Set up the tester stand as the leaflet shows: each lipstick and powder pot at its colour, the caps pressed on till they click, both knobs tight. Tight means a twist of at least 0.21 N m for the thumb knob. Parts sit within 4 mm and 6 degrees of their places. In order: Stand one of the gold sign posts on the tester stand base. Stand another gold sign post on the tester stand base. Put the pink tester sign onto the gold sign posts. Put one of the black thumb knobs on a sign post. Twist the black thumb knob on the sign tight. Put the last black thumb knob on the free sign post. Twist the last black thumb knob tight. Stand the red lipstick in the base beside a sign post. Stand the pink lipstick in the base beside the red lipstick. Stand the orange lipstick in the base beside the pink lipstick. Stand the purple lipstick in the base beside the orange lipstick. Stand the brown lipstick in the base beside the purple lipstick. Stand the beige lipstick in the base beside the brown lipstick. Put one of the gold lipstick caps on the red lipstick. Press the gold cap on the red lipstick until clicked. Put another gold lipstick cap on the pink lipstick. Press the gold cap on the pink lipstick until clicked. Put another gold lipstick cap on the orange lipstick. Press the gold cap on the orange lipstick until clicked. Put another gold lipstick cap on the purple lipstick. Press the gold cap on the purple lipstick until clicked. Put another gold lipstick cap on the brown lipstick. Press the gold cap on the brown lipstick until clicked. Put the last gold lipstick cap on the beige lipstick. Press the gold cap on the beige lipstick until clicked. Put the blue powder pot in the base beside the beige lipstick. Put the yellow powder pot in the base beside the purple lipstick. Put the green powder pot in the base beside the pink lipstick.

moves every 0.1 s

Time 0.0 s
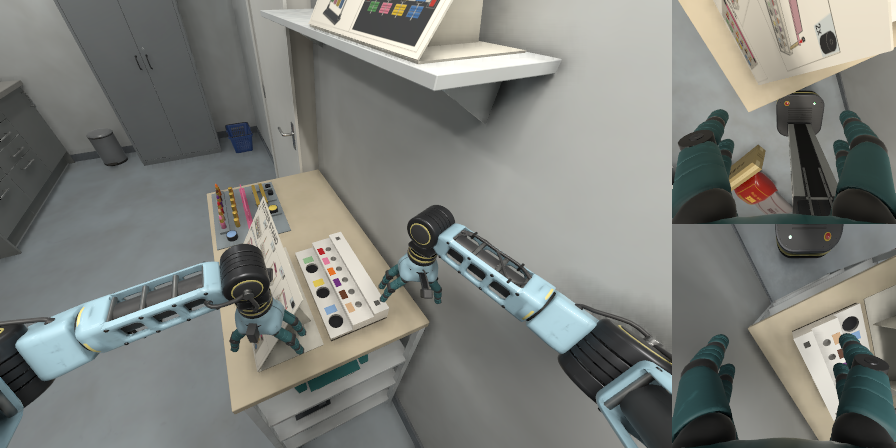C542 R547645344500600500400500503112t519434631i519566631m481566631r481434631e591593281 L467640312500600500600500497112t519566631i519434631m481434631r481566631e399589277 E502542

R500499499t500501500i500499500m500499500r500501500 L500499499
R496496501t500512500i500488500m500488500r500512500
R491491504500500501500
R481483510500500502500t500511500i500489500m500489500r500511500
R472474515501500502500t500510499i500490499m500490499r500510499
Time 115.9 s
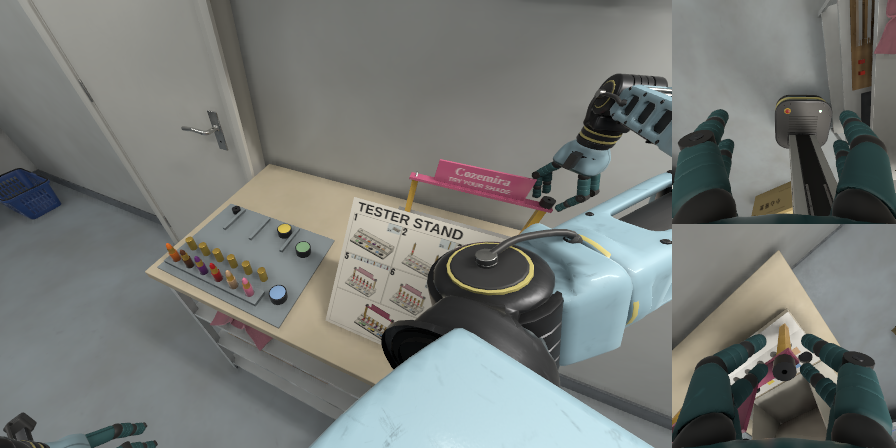C545 R626600371500600499557500418036t519474631i519526631m481526631r481473631e598540300 L414639253500600500563500577112t519566631i519434631m481434631r481566631e400588178 E450545

R496499503501462500500
hold
hold
hold
hold
Rt500506500i500495500m500494500r500505500
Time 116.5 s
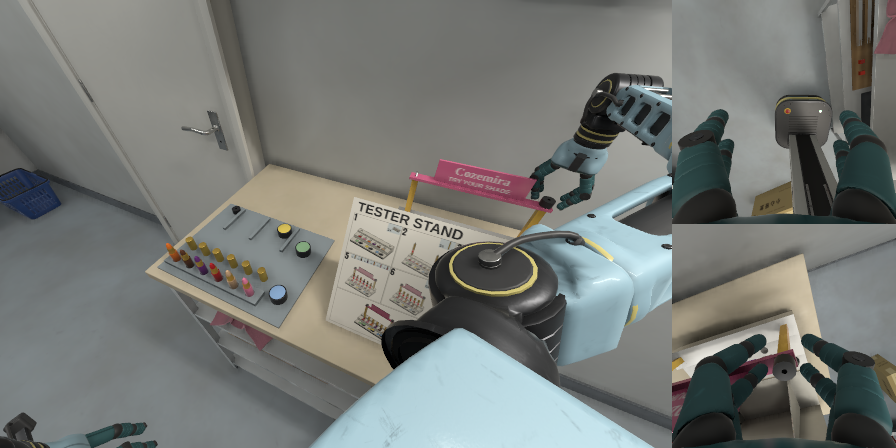C545 R626600372500600500575500433036t519474631i519526631m481526631r481473631e598541300 L414639253500600500563500577112t519566631i519434631m481434631r481566631e400588178 E450545

R501499499500501500500t500510500m500490500r500510500
R501499499500503500500t500505500i500495500m500494500
R501499498500509500500t500505500i500495500m500495500r500504500
R503499495500527500500i500495500m500501500r500499500
R504500492500548500500t500501500i500499500m500498500r500502500
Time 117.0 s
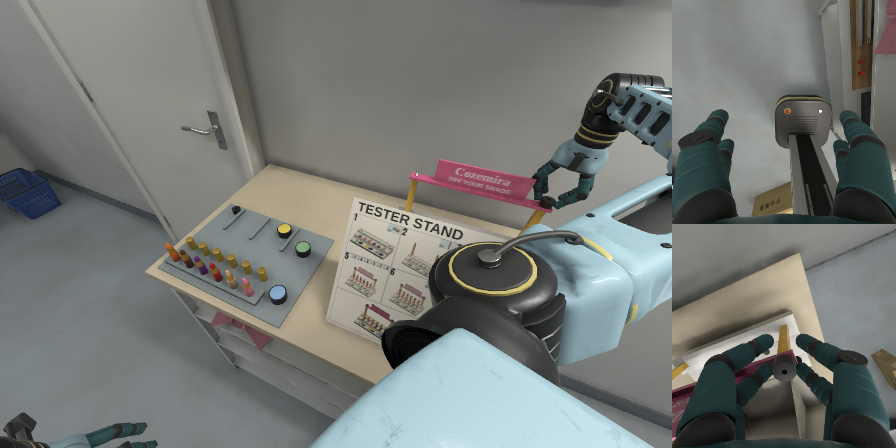C545 R626600372500600500571500429022t519482631i519520631m481520631r481480631e598541300 L414639253500600500563500577112t519566631i519434631m481434631r481566631e400588178 E450545

R505500489500563500500t500505498i500491497m500489497r500511497
R503500488500569500500t500512495i500482492m500478491r500522491
R501499487500571500500t500517492i500474487m500471486r500529486e501492490
R499499488500571500500t500512494i500481490m500473487r500527487
R496499488500572500500t500504498i500493496m500476489r500524489
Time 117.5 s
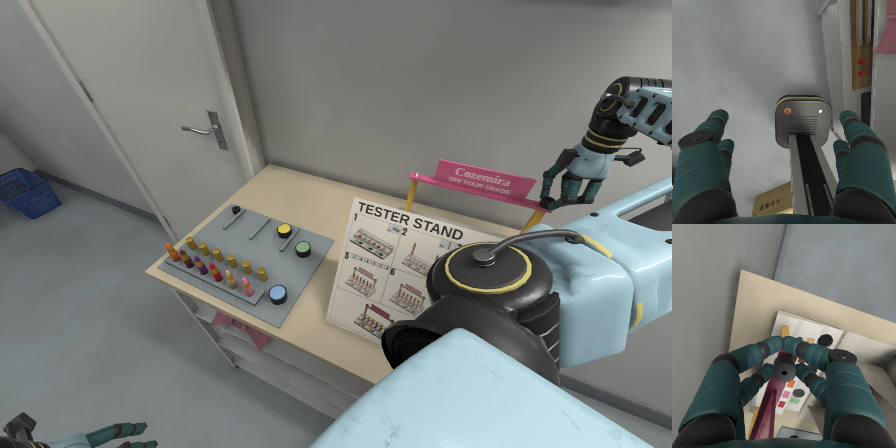C545 R627600368500600500490500401000t519493627i519504625m481519631r481482631e598537297 L414639253500600500563500577112t519566631i519434631m481434631r481566631e400588178 E450545

R494499489500572500500t500491505i500512506m500497501r500503501
R492499490500572500500
R490499492500571501500m500496500
R490500494500571501500m500494499r500506499e495486497
R489500496500568501500t500499500e495487499
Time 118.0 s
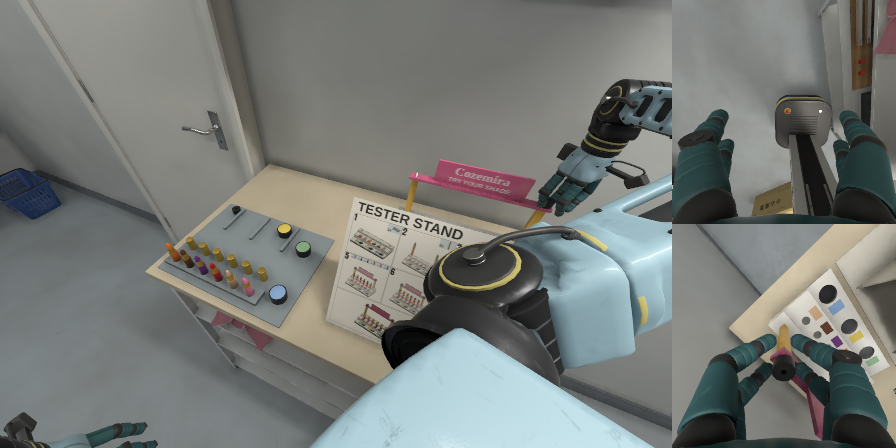C545 R624600364500600500406500466014t519485631i519515631m481519632r481480633e597530294 L414639253500600500563500577112t519566631i519434631m481434631r481566631e400588178 E450545

R492500498500549500500m500493498r500507498
R495500498500527500500m500492498r500508498
Rr500509497
Rm500491497
Rr500510497
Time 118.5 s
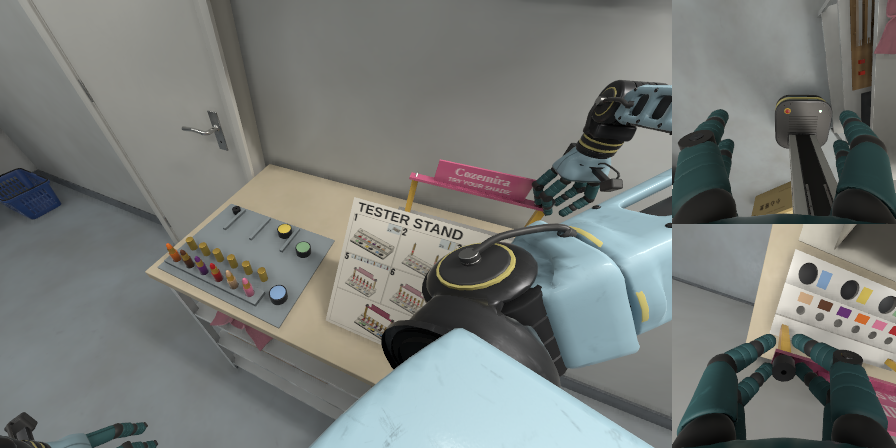C545 R622600364501600500400501509015t519484631i519516631m481519632r481480632e596528294 L414639253500600500563500577112t519566631i519434631m481434631r481566631e400588178 E450545

Rm500490497r500511497
R500499499500499501500t500490500i500510500m500501498r500500497
R500499498499496501500m500502497r500499497
R503499498499483501500m500504497r500498497
R506499499500462501500m500504498r500498498
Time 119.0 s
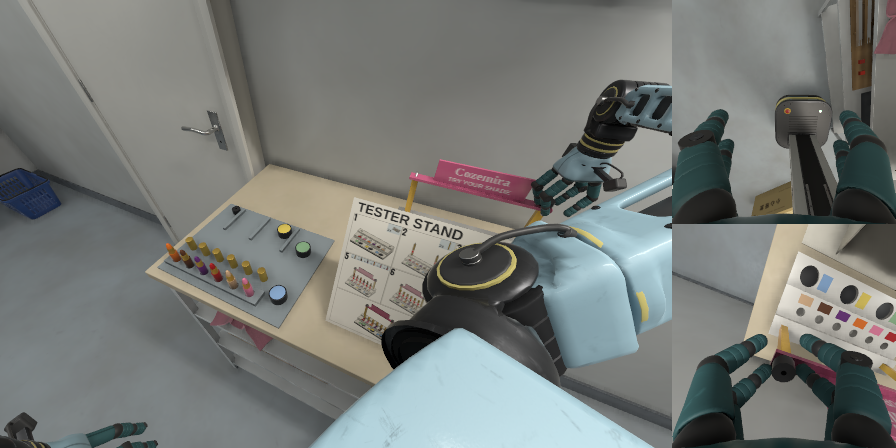C545 R623600364500600499400500499034t519475631i519525631m481521630r481479630e596528294 L414639253500600500563500577112t519566631i519434631m481434631r481566631e400588178 E450545

R509499500501444500500m500504500r500497499
R510499502501433500500m500504502r500496501
R510499505501429500500e505518505
R508499507500428500500r500497502e504519508
R507500508500428500500
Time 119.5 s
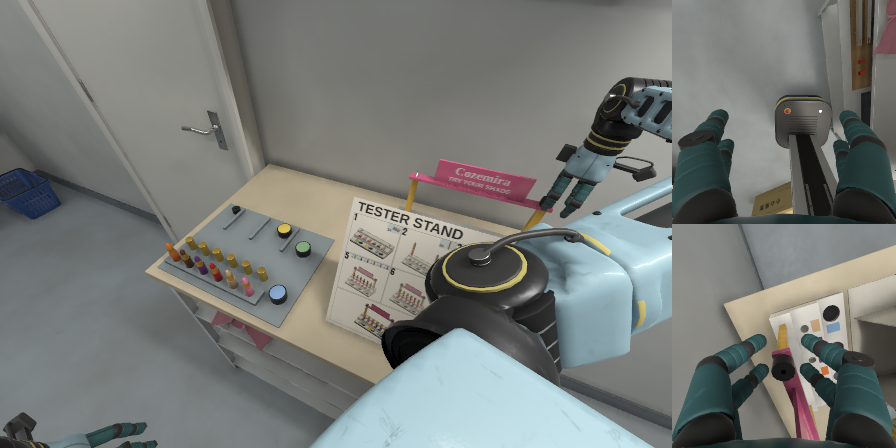C545 R626600365499600500435499424035t519474631i519526631m481526631r481475630e598534295 L414639253500600500563500577112t519566631i519434631m481434631r481566631e400588178 E450545

R504500509501429499500
R502499510501429500500
R500499510501429500500
R498499510501428500500
R495500509501428500500
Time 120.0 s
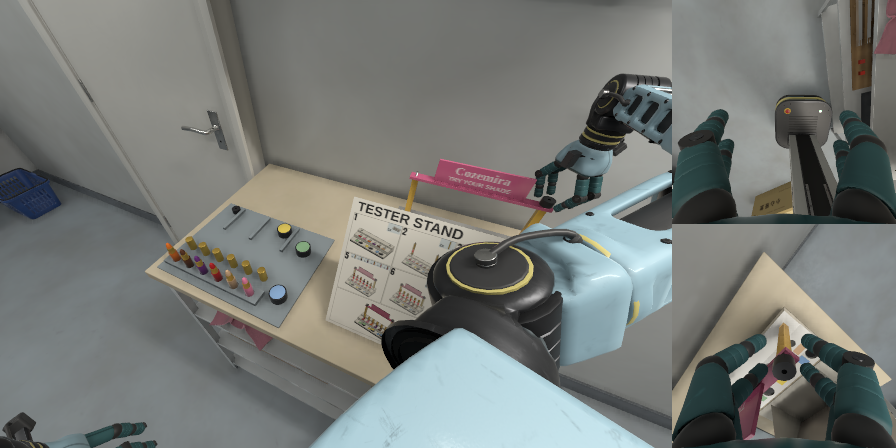C545 R627600370499600499530499405035t519474631i519526631m481526631r481473631e598539300 L414639253500600500563500577112t519566631i519434631m481434631r481566631e400588178 E450545

R495499507501440500500e500508503
R496499504501462500500
hold
hold
hold
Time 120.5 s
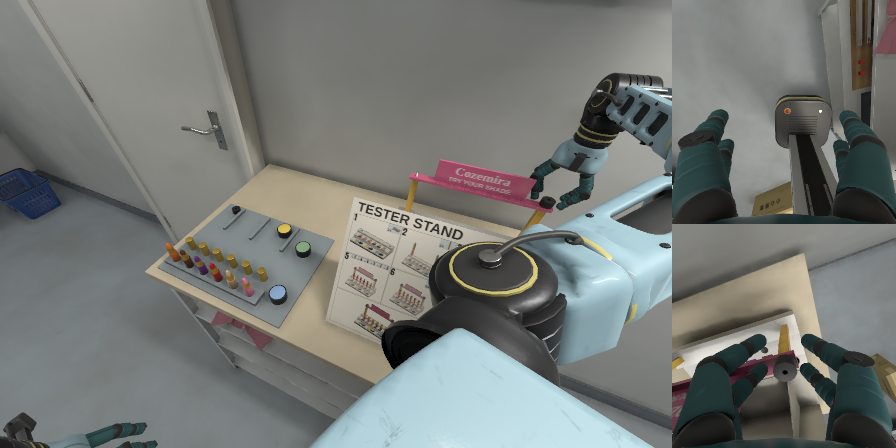C545 R626600372499600500575500434035t519474631i519526631m481526631r481473631e598541301 L414639253500600500563500577112t519566631i519434631m481434631r481566631e400588178 E450545

hold
R500500498t500505500i500495500m500495500r500506500
R500500498501501499500r500510500
R501500497501503499500t500505500i500495500m500495500r500505500
R501499497501509499500t500505500i500495500m500495500r500505500
R503499495500527500500t500505500i500495500m500495500r500504500
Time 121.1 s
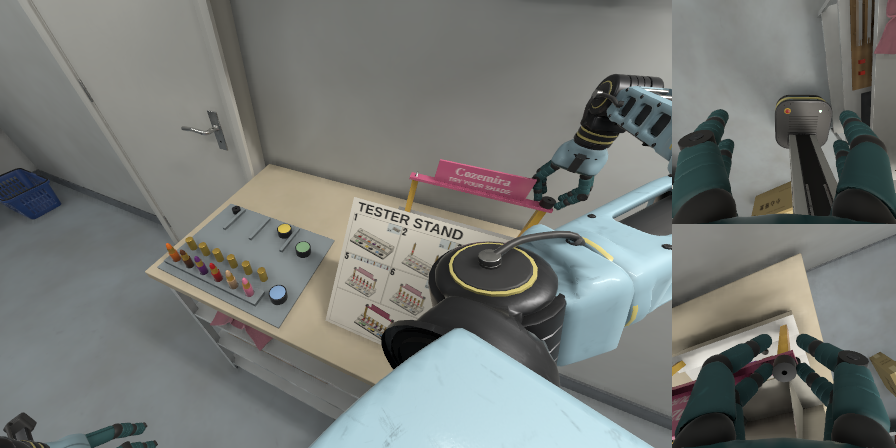C545 R626600372500600500571500429023t519481631i519520631m481521631r481480631e598541300 L414639253500600500563500577112t519566631i519434631m481434631r481566631e400588178 E450545

R504499492500548500500t500503499i500496499m500495499r500505499
R505499489500563500500t500510496i500484494m500482493r500518493
R503499488500569500500t500517492i500474487m500471486r500529486e501494491
R501499487500571500500i500476487m500471485r500529485e501493490
R499499487500572500500t500507496i500487493m500474487r500527487
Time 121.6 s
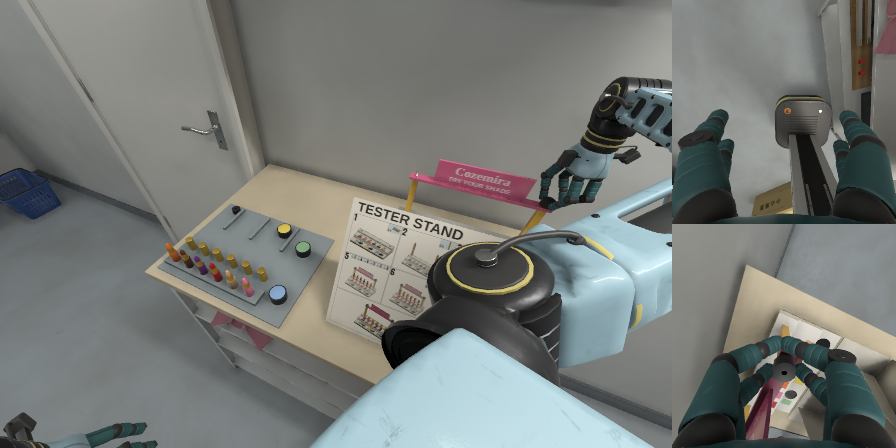C545 R627600368501600500490500400000t519493627i519504625m481518631r481482631e598538297 L414639253500600500563500577112t519566631i519434631m481434631r481566631e400588178 E450545

R497499487500572500500t500491504i500512506m500497500r500502500
R494499488500572501500
R492499490501571501500m500496500r500503500
R491499492501571501500t500497502m500495500r500505500
R490499494500571501500i500503501m500494500r500506499e495486497
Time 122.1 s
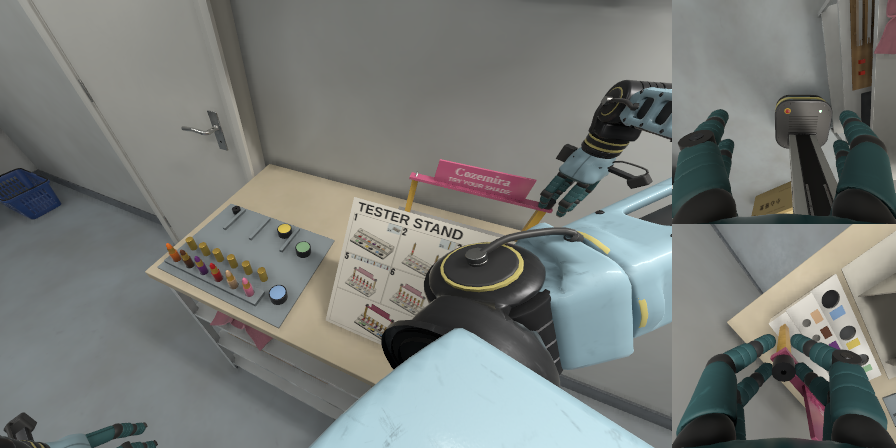C545 R625600364501600501410501456015t519484631i519515631m481519632r481480632e597532293 L414639253500600500563500577112t519566631i519434631m481434631r481566631e400588178 E450545

R489500496500568501500m500493499r500507498
R492500497500549501500r500508498
R496500498500528500500m500493498
Rm500492498r500509498
Rm500492497r500510497
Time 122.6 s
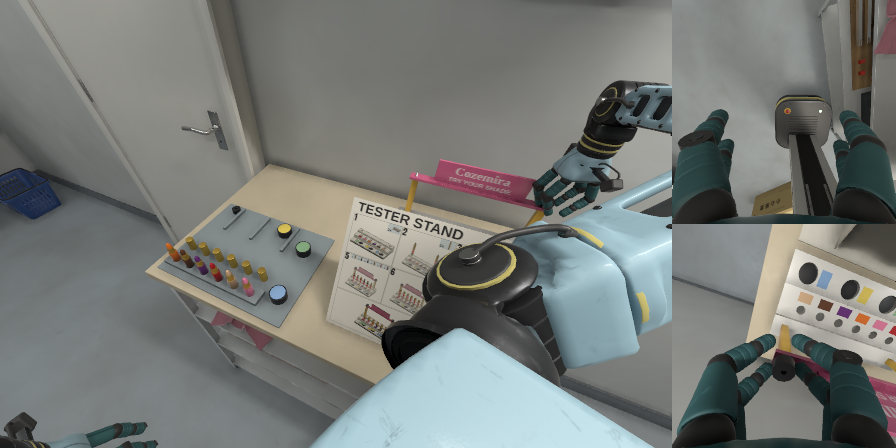C545 R623600364501600501400501509016t519484631i519516631m481519632r481481632e596528293 L414639253500600500563500577112t519566631i519434631m481434631r481566631e400588178 E450545

Rm500491497
Rr500511497
R500499498499498501500t500490500i500510500m500501497r500500497
R500499498499495501500m500502497r500499497
R502499499499482501500i500509500m500503497r500497497
R505499499500462500500m500503498r500497498
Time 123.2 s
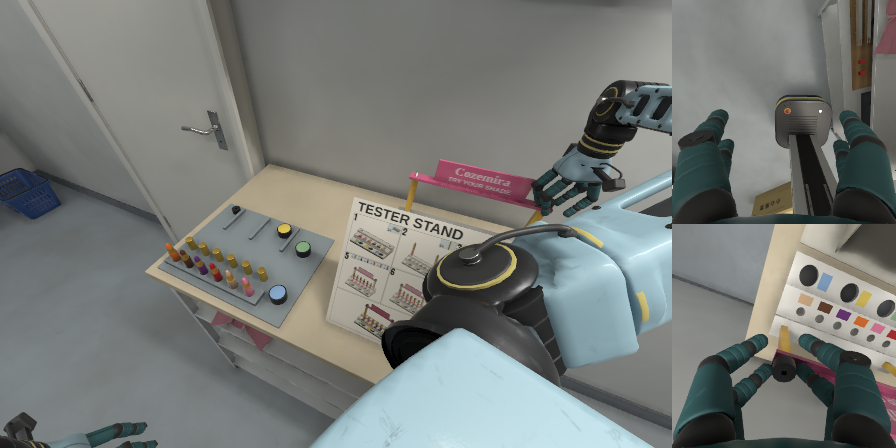C545 R623600363500600500400500503033t519475631i519524631m481521630r481479630e596528294 L414639253500600500563500577112t519566631i519434631m481434631r481566631e400588178 E450545

R509499501500444500500m500504501r500496500
R510499502500433500500m500504502r500496502
R510499505500429500500r500497502e506519505
R508500507501428500500
R507499508501428500500
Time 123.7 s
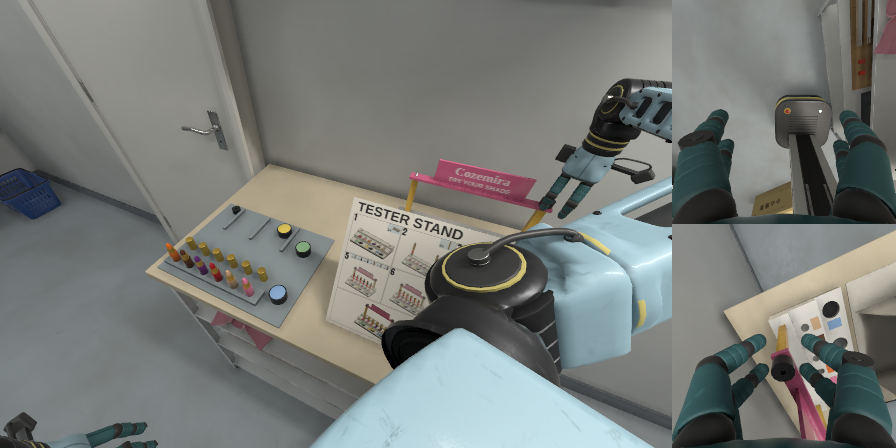C545 R626600365500600499435499424036t519474631i519526631m481526631r481474631e598535295 L414639253500600500563500577112t519566631i519434631m481434631r481566631e400588178 E450545

R504499509501429500500
R502499509501429500500
R499500510500428500500
R498500510500428500500
R496499510501428500500e500511508
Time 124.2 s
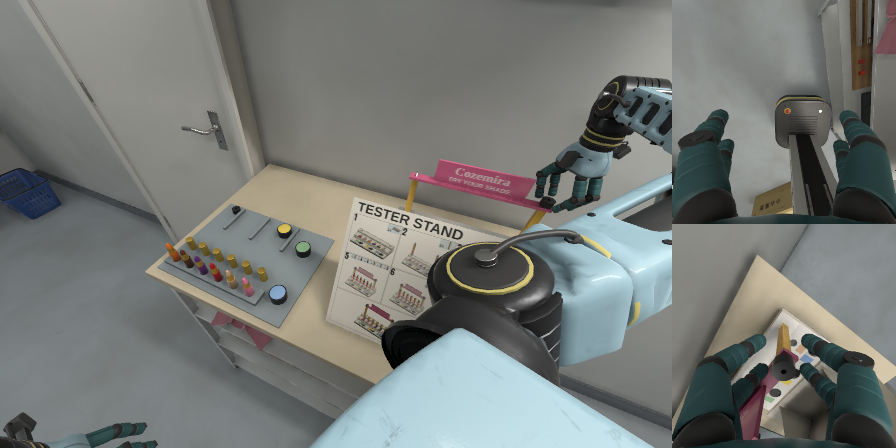C545 R627600369499600499521499402036t519474631i519526631m481526631r481474631e598539300 L414639253500600500563500577112t519566631i519434631m481434631r481566631e400588178 E450545

R495499507501441500500e501510505
R496499504501462500500
hold
hold
R500499498
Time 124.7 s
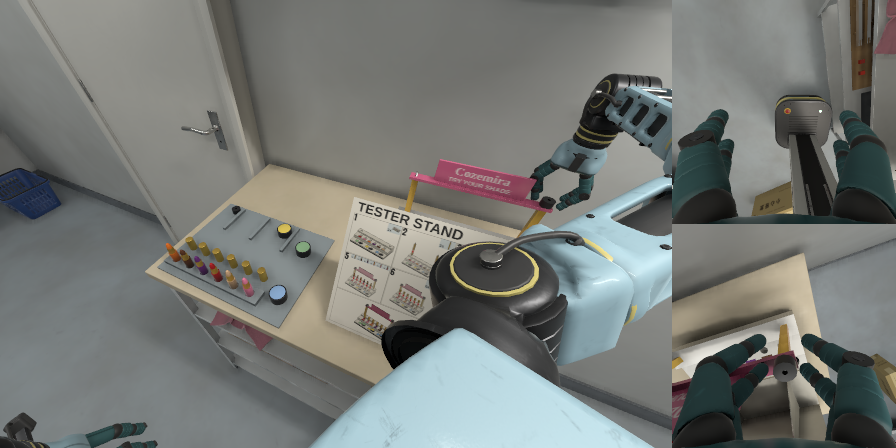C545 R626600372500600499575500434036t519474631i519526631m481526631r481474631e598542301 L414639253500600500563500577112t519566631i519434631m481434631r481566631e400588178 E450545

hold
Rt500505500i500495500m500495500r500505500
hold
R500499499501501499500t500505500i500495500m500495500r500505500
R501499499501503499500t500506500i500495500m500495500r500505500
R501499498501509500500t500505500i500495500m500495500r500505500
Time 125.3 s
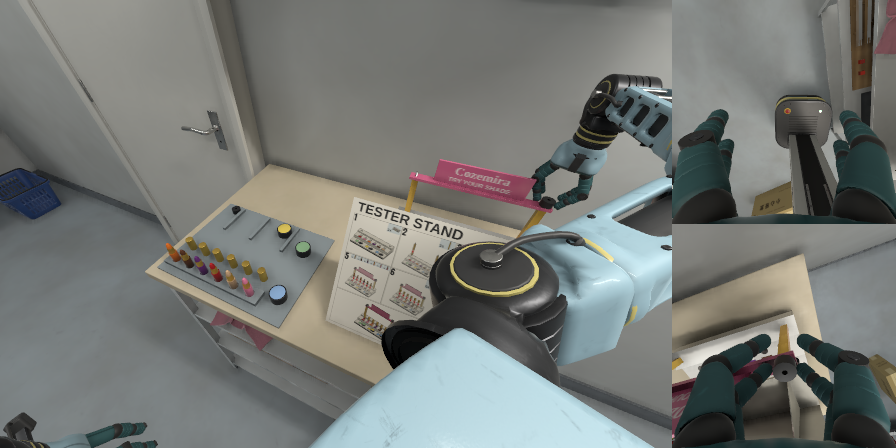C545 R626600372500600500574500433025t519480631i519521631m481521631r481479631e598542300 L414639253500600500563500577112t519566631i519434631m481434631r481566631e400588178 E450545

R503499495500527500500t500504498i500494498m500493498r500506498
R504499492500547500500t500511495i500482492m500481492r500519492
R505499489500563500500t500517491i500473486m500470485r500529485
R503499488500570500500t500515493i500477488r500528486
R501498487500572500500t500507497i500487494m500473487r500527487e500491490
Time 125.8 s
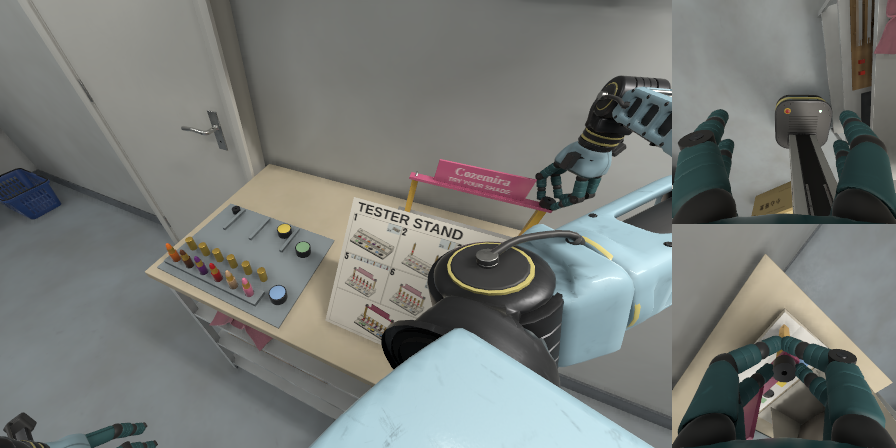C545 R627600369500600500521500402000t519492626i519503625m481518631r481482630e598539298 L414639253500600500563500577112t519566631i519434631m481434631r481566631e399588178 E450545

R498498487500572500500t500504498i500492496m500475488r500524488
R496499487500572501500t500503499i500494497m500477489r500523490
R494499488500571501500t500503499i500495498m500478490r500521491
R493499490500572501500t500502499i500496498m500479491r500520491
R491498492500572500500t500502500i500497499m500480492r500519492e496486495
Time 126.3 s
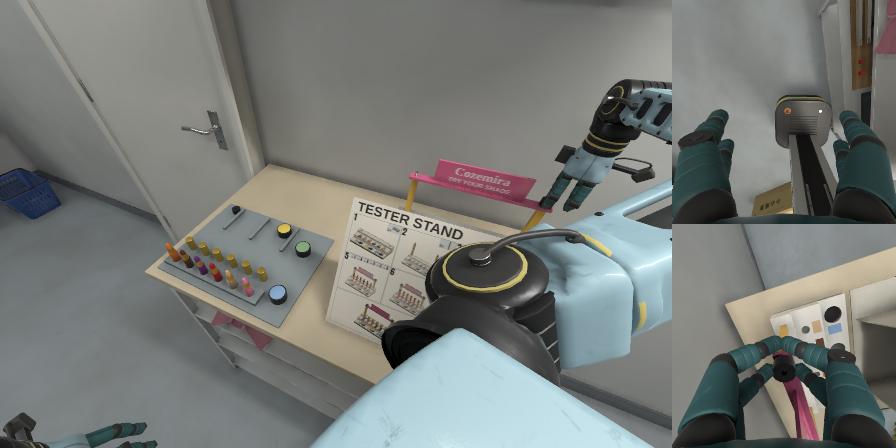C545 R626600365500600500428500431000t519491627i519504625m481518631r481482630e598534294 L413639253500600500563500577112t519566631i519434631m481434631r481566631e399588178 E450545

R489499494500572500500i500497499m500481493
R489499496500568501500t500501500i500498499r500518493
R492499497500549501500i500499499m500483493r500517493
R496499498500527501500t500493503i500512505m500497500r500502500
Rr500503500
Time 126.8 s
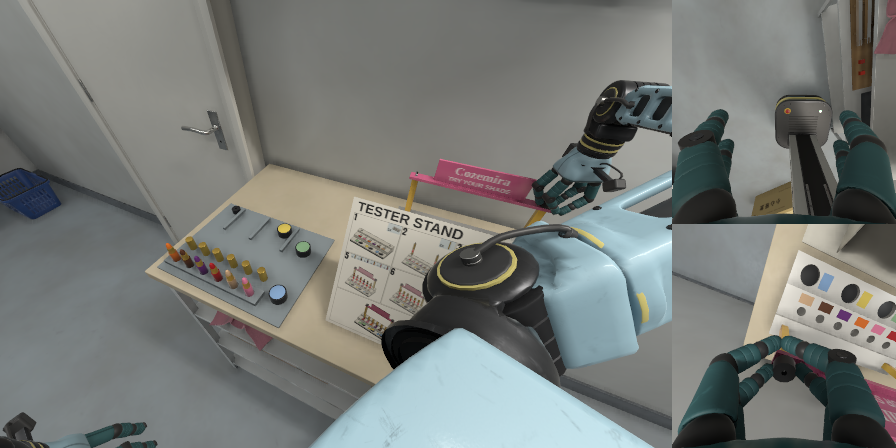C545 R622600364500600500400500507000t519490628i519506626m481519631r481481631e596528293 L414639253500600500563500577112t519566631i519434631m481434631r481566631e400588178 E450545

Rt500494503m500496500r500504501
hold
Rm500494499r500506500
Rm500493499
Rt500493500i500507500m500499499r500500499
R500499499500497500500t500490500i500510500m500504498r500495498
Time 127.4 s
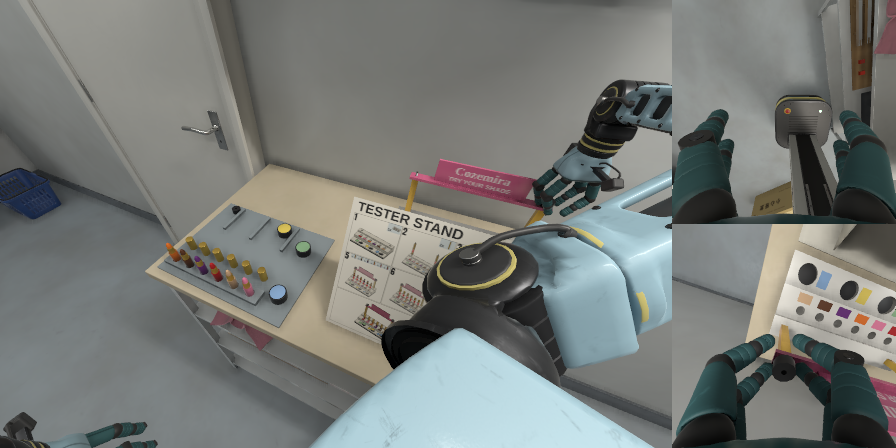C545 R623600364500600500400500508021t519481631i519518631m481520632r481480632e596528294 L414639253500600500563500577112t519566631i519434631m481434631r481566631e400588178 E450545

R500499499500491500500m500506498r500494498
R504499499500472500500m500506499r500494498
R507499500500453500500r500496499
R510499501500437500500r500498500e507517501
R510499503500431500500e507519504
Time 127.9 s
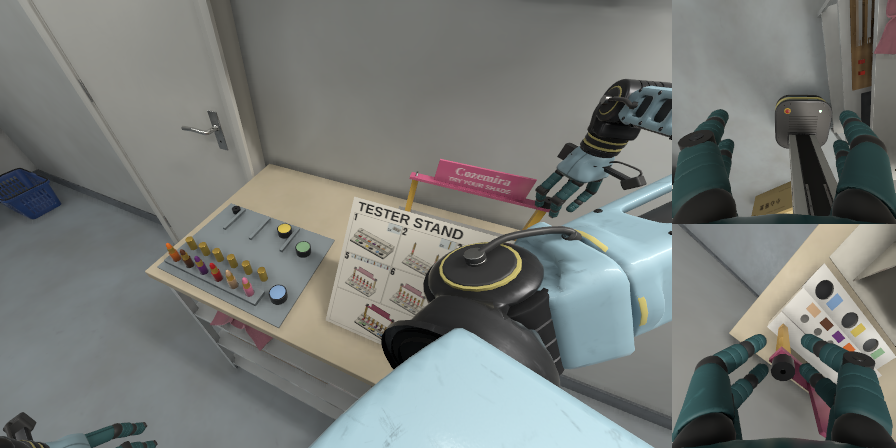C545 R625600364500600500410500456035t519474631i519526631m481525631r481474630e597531294 L414639253500600500563500577112t519566631i519434631m481434631r481566631e400588178 E450545

R509499505500429500500
R507500507501429499500
R505499509501428499500
R503499510501428499500
R501499510500428499500
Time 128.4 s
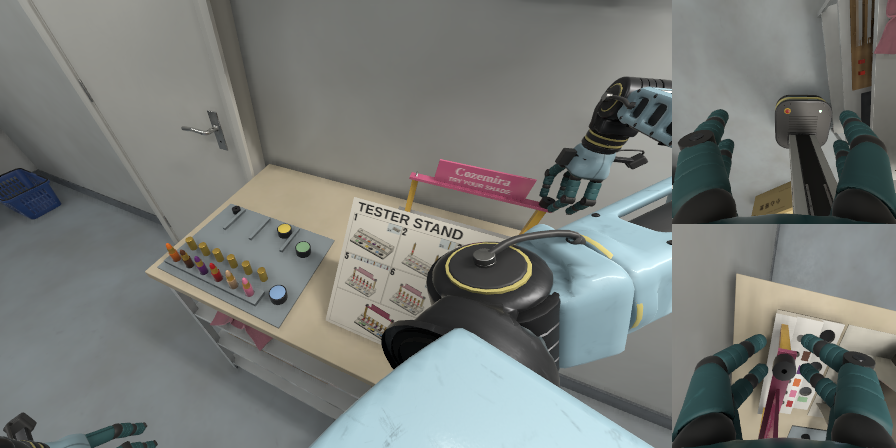C545 R627600368500600500490500400035t519474631i519526631m481526631r481474631e598537297 L414639253500600500563500577112t519566631i519434631m481434631r481566631e400588178 E450545

R499500510500429500500
R497500510500429500500e500513510
R495499509501432500500
R495499505501451500500
hold
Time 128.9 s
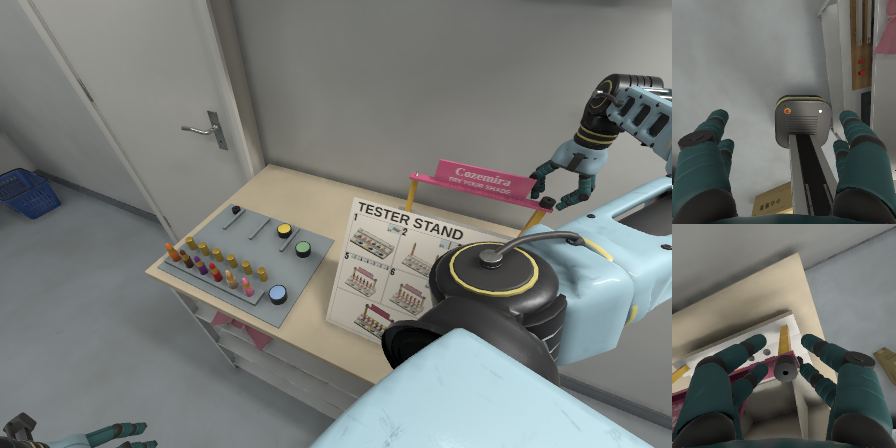C545 R626600372500600500572500431035t519474631i519526631m481526631r481474631e598542300 L414639253500600500563500577112t519566631i519434631m481434631r481566631e400588178 E450545

R499499499500490500500
hold
hold
hold
Rt500510500i500490500m500490500r500510500
R500499498501501500500t500508498i500488497m500488497r500512497
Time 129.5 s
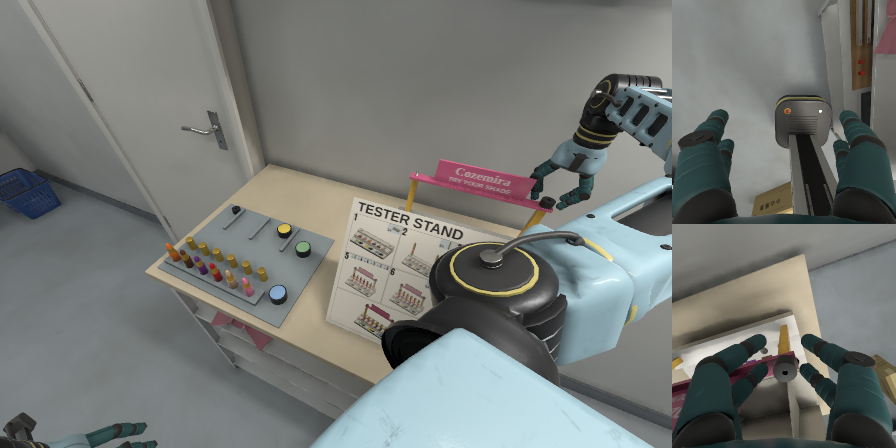C545 R626600372500600500575500434033t519476631i519525631m481525631r481475631e598542301 L414639253500600500563500577112t519566631i519434631m481434631r481566631e400588178 E450545

R501499498501503500500t500503500i500497500m500497500r500503500
R501499497500509500500t500503500i500496500r500501500
R503499495500528500500t500511497i500485495m500483494r500517494
R504499492500548500500t500523489i500467482m500465482r500535482
R505499489500563500500t500528483i500460471m500456470r500543470
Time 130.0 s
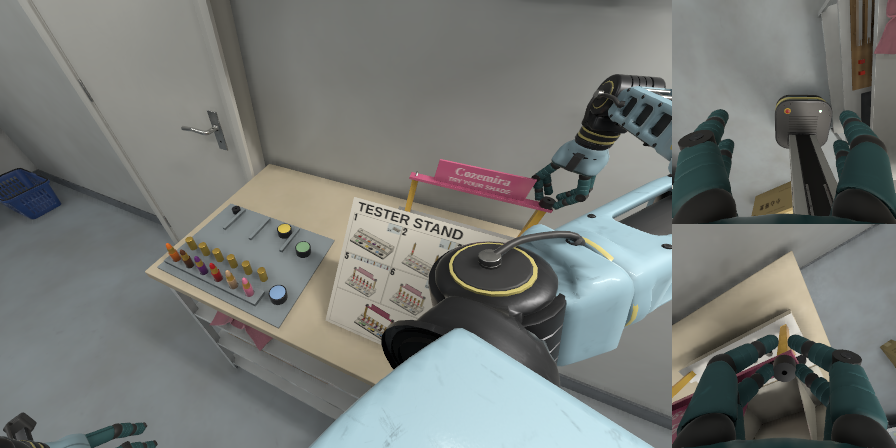C545 R627600371500600500556500417000t519491627i519506626m481519630r481482630e598541300 L414639253500600500563500577112t519566631i519434631m481434631r481566631e400588178 E450545

R503499488500569500500t500517490i500475482m500461476r500538476e501493492
R501499487500571500500t500510495i500484490m500466481r500533481
R499499487500571500500t500508496i500487492m500470484r500530484
R496499487500572500500t500507497i500489494m500472486r500527486
R494499488500572500500t500505498i500491495m500474488r500525488
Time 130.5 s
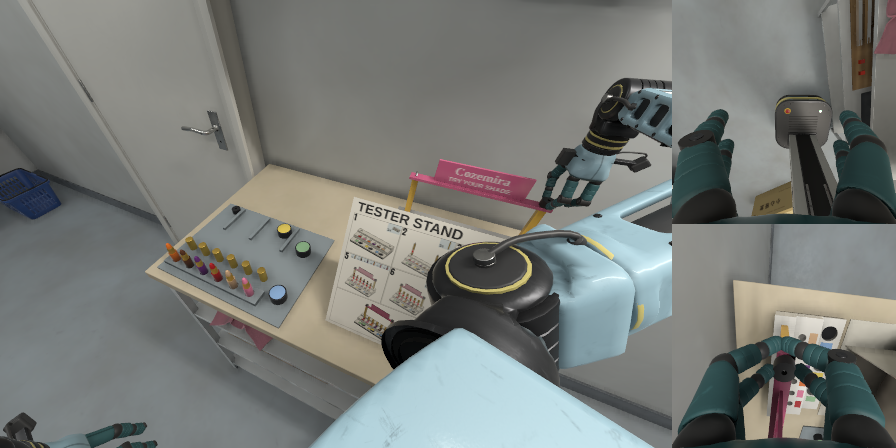C545 R627600366500600500461501408000t519493626i519503625m481518630r481482630e598536295 L413639253500600500563500577112t519566631i519434631m481434631r481566631e399588178 E450545

R492499490500572501500t500505498i500492496m500476489r500524489e497486493
R491499492500571501500t500504499i500493497m500477490r500523490e497488495
R490499494500571501500t500504499i500494498m500478491r500522491
R489499496500568501500t500503499i500495498m500479491r500521491
R492499497500549501500t500502499i500496498m500481492r500519492
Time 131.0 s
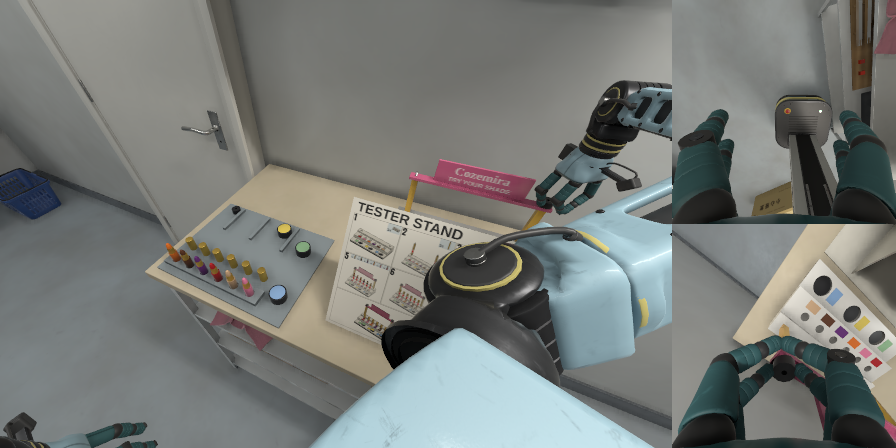C545 R623600364501600500401501484000t519492627i519504626m481518630r481482630e597530293 L414639253500600500563500577112t519566631i519434631m481434631r481566631e399588178 E450545

R495499498500527500500t500501500i500498499m500483494r500517494
Rt500499500i500500499m500485494r500515494
Ri500501500m500486495r500514495
Ri500501500r500513495
Rt500501500i500499500m500485495r500515495
R500499499500499501500t500499500i500501500m500487495r500513495
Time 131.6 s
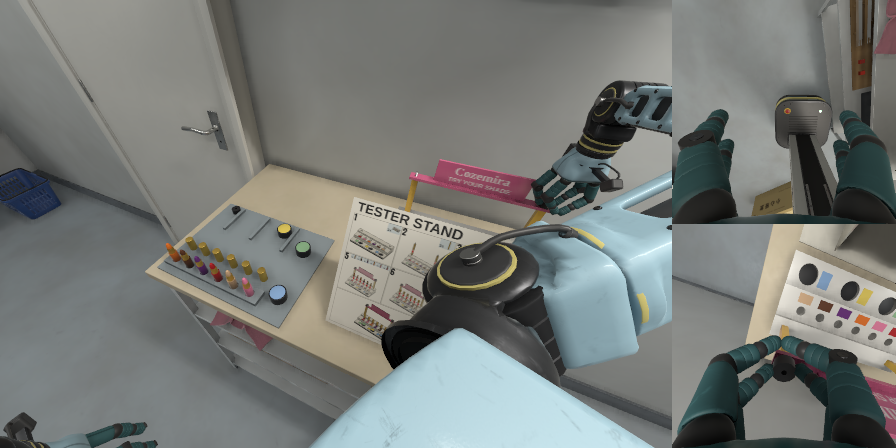C545 R622600364501600500400501508000t519490627i519505626m481518630r481482630e596528293 L414639253500600500563500577112t519566631i519434631m481434631r481566631e400588178 E450545

R501499499500496501500t500493502i500509503m500495498r500505498
R503499499500483501500t500486503i500518505m500504500r500496500
R506499500500462500500t500485503i500520505m500507501r500493501
R509499501500444500500m500508501r500492501e506516500
R510499503501433500500i500508501m500506501
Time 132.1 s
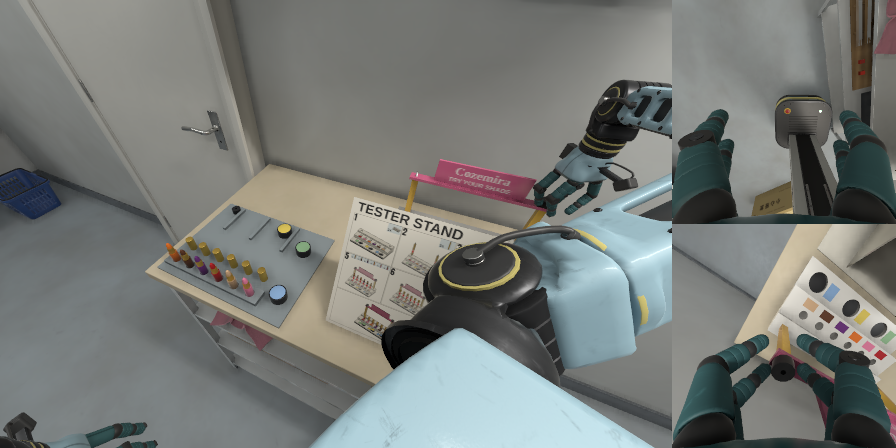C545 R623600364500600500401500483028t519477631i519521630m481522631r481478631e597531294 L414639253500600500563500577112t519566631i519434631m481434631r481566631e400588178 E450545

R510500504501429500500m500503500r500497500
R508500506501428500500
R507499508500428499500
R504499509500429499500m500499500r500501500
R502499510501429499500
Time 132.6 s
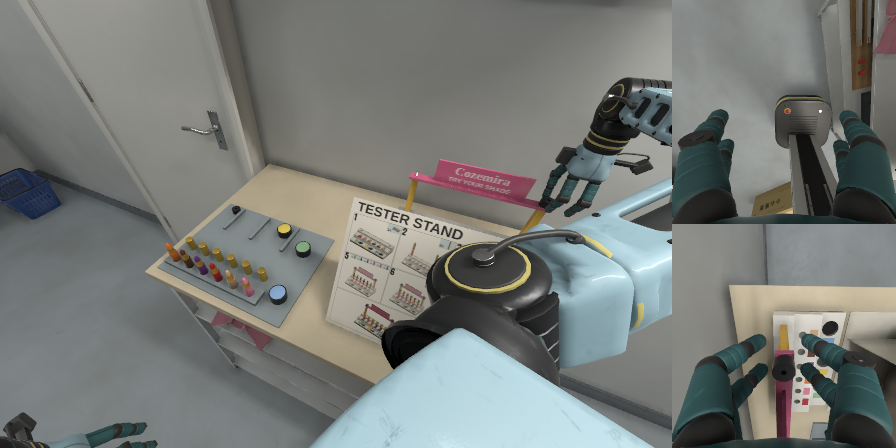C545 R627600367499600500461499408036t519474631i519526631m481527631r481473631e598537297 L414639253500600500563500577112t519566631i519434631m481434631r481566631e400588178 E450545

R500499510501429500500e500512509
R498499510501428500500e501514510
R495499509501428500500
R495499507501441500500
R496499503501462499500
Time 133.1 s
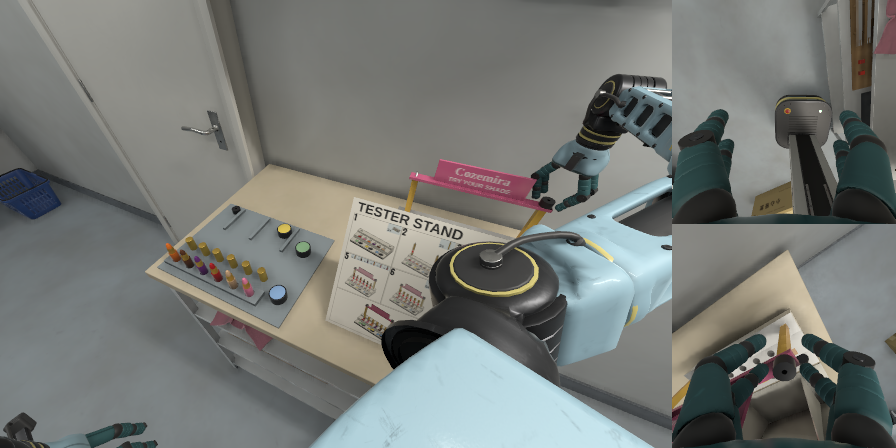C545 R626600371499600500558500419036t519474631i519526631m481526631r481474631e598542300 L414639253500600500563500577112t519566631i519434631m481434631r481566631e400588178 E450545

hold
R499499499500495500500
hold
hold
hold
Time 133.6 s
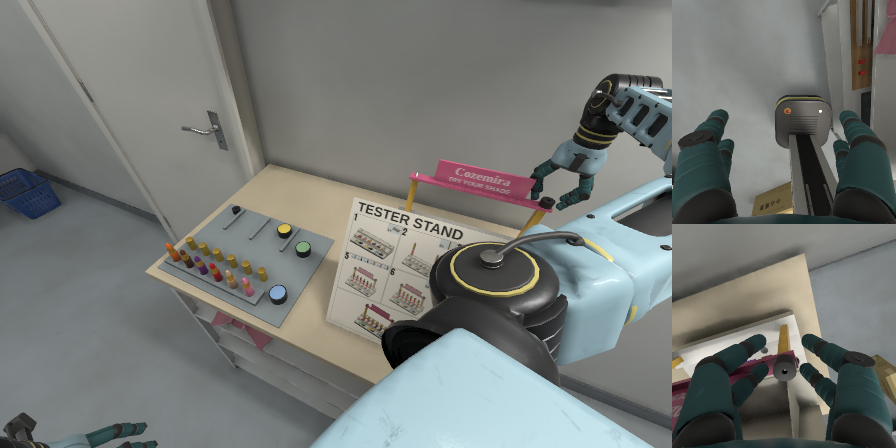C545 R626600372499600500575500434036t519474631i519526631m481526631r481474631e598542301 L414639253500600500563500577112t519566631i519434631m481434631r481566631e400588178 E450545

R500500499t500506500i500494500m500494500r500506500
R500500498501501499500t500512500i500488500m500488500r500512500
R500500498501503499500i500488500m500488500r500512500
R501500497500509499500t500502500i500495499m500495499r500505499
R503500495500527500500t500508496i500484493m500481492r500518492
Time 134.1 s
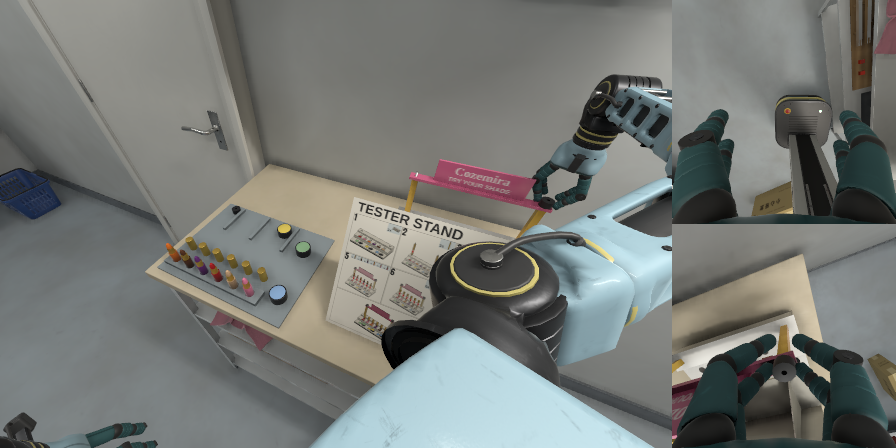C545 R626600372500600500573500432015t519485631i519516631m481519632r481481632e598542300 L414639253500600500563500577112t519566631i519434631m481434631r481566631e400588178 E450545

R505500493500546500500t500517489i500471482m500466480r500533480
R505499490500561500500t500525485i500464474m500458471r500542471
R503499489500563500500i500473479m500458469r500542470e501494492
R501499491500547500500t500516491i500477483
R500499495500526500500
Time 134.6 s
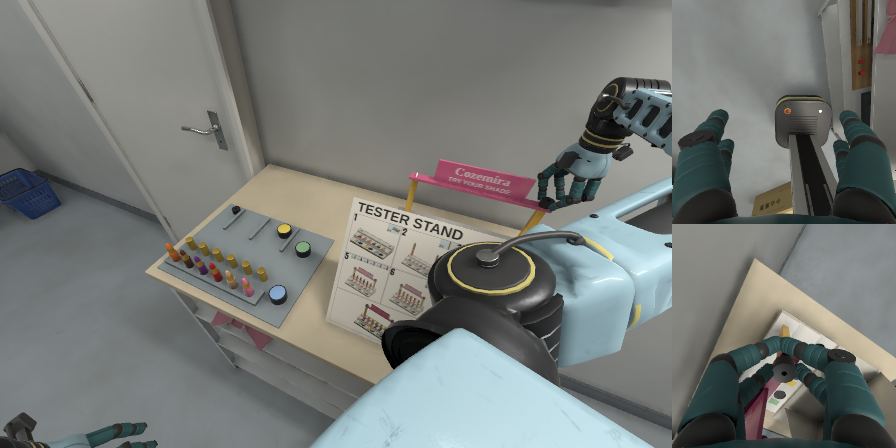C545 R627601369500600500509500400000t519492626i519502624m481518631r481483631e598539298 L413639253500600500563500577112t519566631i519434631m481434631r481566631e400588178 E450545

Rm500458470
hold
hold
hold
R499499494501524500500
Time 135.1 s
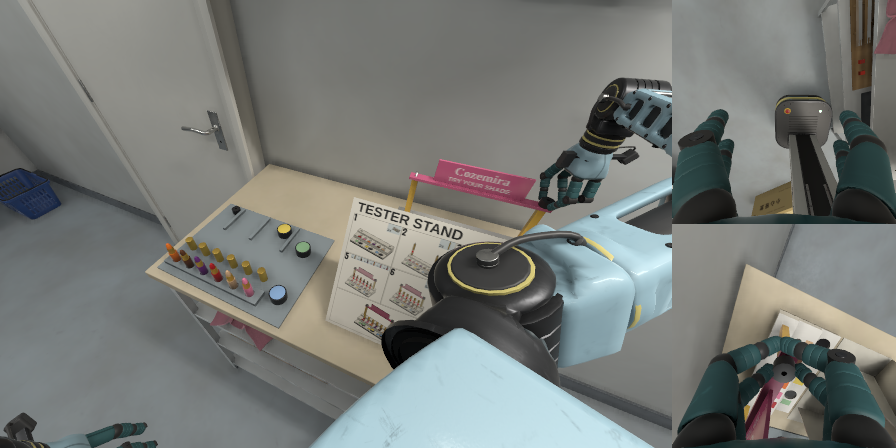C545 R627601369500600500501500400000t519492626i519502624m481518631r481483631e598539298 L414639253500600500563500577112t519566631i519434631m481434631r481566631e400588178 E450545

R498499491501547500500
R496499488500566500500
R495499489500568501500
R495499492500550501500
R497499496500528501500
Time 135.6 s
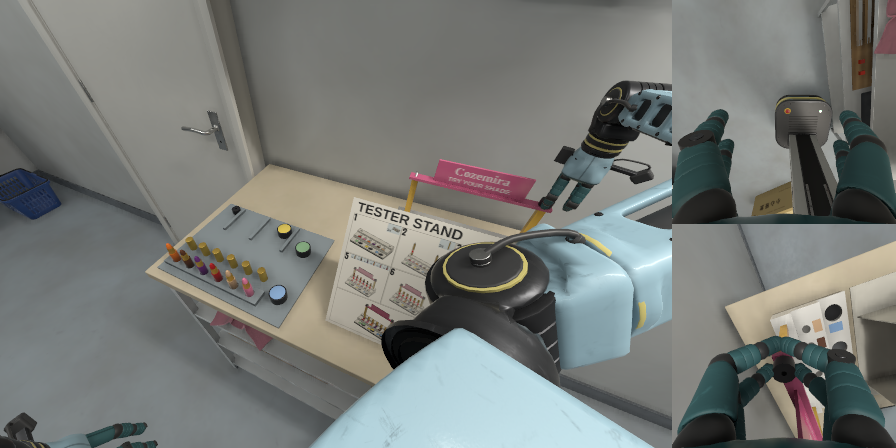C545 R626601365500600500429500430000t519492626i519502624m481517631r481483631e598535295 L414639253500600500563500577112t519566631i519434631m481434631r481566631e400588178 E450545

hold
hold
hold
hold
R496499496500523500500e500498497
R493499495500546500500e498493495
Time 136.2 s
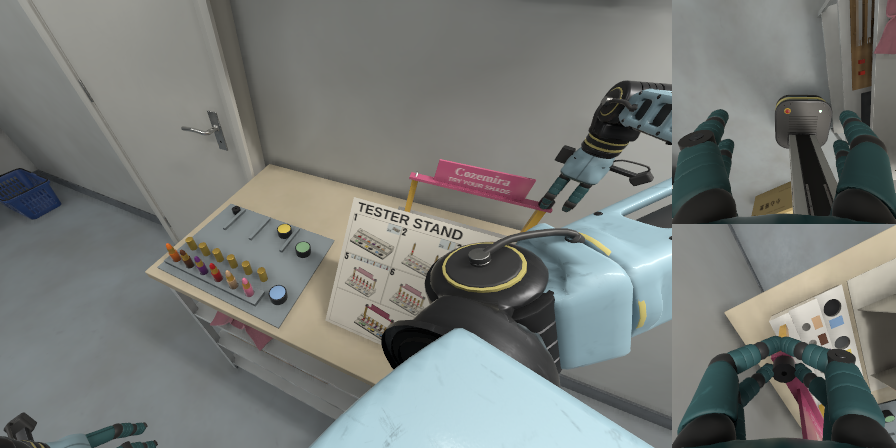C545 R626601365500600500423500436000t519492626i519502624m481517631r481483631e598534294 L414639253500600500563500577112t519566631i519434631m481434631r481566631e399588178 E450545

R490499494500565500500e496488496
R489499496500568500500e494485499
R491499498500550500500e495489500
R495499499500528500500
Rr500542470
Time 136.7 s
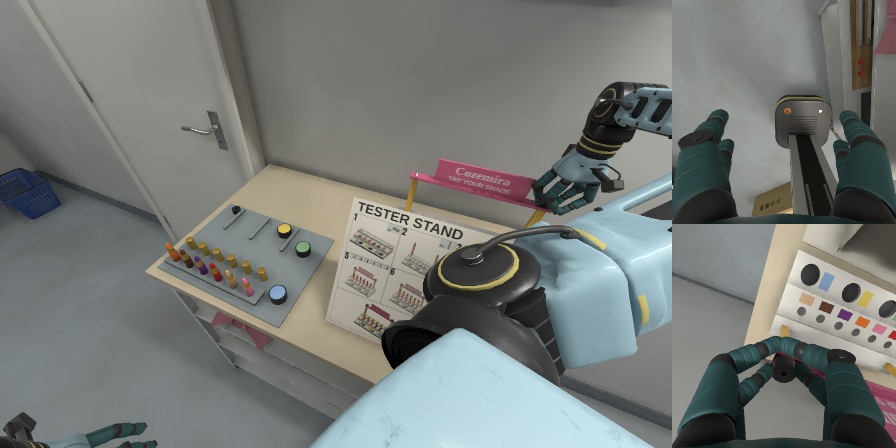C545 R622601364501600500400501507000t519492626i519502624m481517631r481482631e596529293 L414639253500600500563500577112t519566631i519434631m481434631r481566631e400588178 E450545

hold
hold
hold
R499498499500498501500
R499497498500492501500t500511495i500484490m500465478r500535478
R503497499500472501500t500497501i500502501m500484492r500516492
